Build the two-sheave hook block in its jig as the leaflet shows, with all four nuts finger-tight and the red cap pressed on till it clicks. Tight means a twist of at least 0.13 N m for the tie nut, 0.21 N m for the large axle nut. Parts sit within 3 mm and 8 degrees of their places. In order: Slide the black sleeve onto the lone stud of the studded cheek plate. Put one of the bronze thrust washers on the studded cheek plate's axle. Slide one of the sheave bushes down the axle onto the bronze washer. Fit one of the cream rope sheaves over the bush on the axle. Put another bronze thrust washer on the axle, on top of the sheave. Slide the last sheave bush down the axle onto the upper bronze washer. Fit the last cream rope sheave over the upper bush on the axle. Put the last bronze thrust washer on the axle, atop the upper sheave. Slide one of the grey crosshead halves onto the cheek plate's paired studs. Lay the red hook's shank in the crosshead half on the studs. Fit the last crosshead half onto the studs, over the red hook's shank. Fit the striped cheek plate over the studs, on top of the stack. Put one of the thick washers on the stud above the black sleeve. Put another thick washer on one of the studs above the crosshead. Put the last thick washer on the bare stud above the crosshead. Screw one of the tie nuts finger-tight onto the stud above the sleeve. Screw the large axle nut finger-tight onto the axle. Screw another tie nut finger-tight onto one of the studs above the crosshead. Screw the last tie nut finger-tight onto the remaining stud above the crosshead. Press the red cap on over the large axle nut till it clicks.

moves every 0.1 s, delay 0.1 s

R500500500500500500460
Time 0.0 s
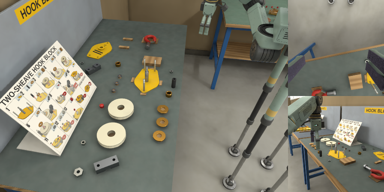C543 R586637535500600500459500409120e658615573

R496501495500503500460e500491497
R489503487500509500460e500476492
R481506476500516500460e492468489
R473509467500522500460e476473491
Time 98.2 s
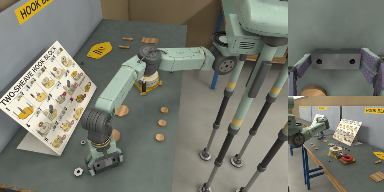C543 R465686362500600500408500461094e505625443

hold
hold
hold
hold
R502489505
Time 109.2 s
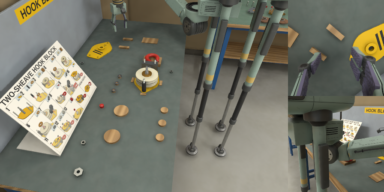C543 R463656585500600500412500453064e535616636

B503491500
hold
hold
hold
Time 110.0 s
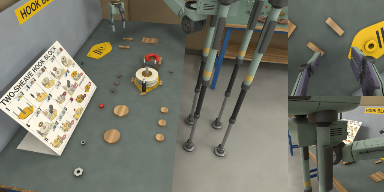C543 R459658588500600500416500446064e531618638

R458522477500474500500
R457523477500473500500
R459523478501475501500
R464524480501477501500
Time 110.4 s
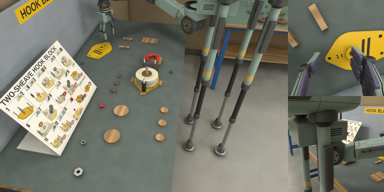C543 R442667579501600499441500420064e515623628

R477523487500485501500
R488521494500493501500
R496513499
hold
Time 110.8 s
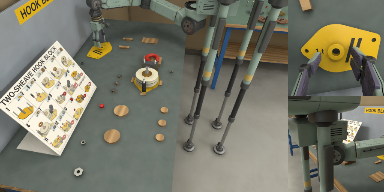C543 R431677573501600500461501408064e506628620

hold
hold
R500506500
R500513500
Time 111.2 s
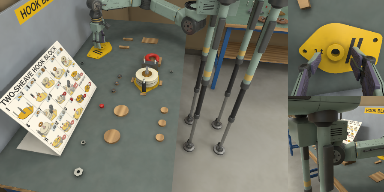C543 R431678573500600500461501408064e506629621

R501516500
R501513500
R501507500
hold
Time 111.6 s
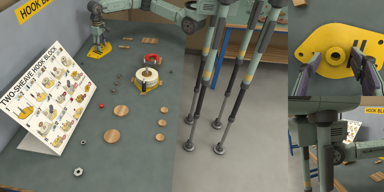C543 R431684573500600500461501408064e506632621

R500500500
R500500500500500500464
hold
hold
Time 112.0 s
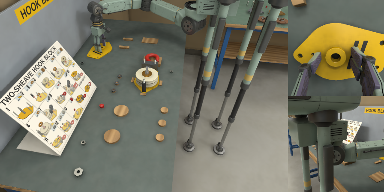C543 R431684573500600500461500408061e507632622

hold
hold
hold
hold
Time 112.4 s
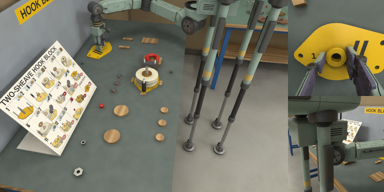C543 R431684573500600501461501408043e507632622

hold
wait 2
R501489497500503500500
R505479493500506500500
R512475485500514501500
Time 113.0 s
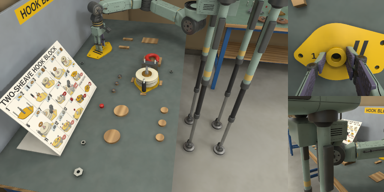C543 R432683573501600501459501409042e507631621

R519477478499521501500
R523481474499526500500
R525484472499527500500
R525486471500528500500
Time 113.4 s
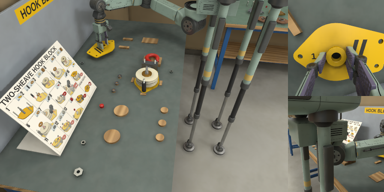C543 R438675564500600501435501424042e507626621

R524486472500527500500
R524486472499527500500
R524486472499527500500
R524486473499527500500
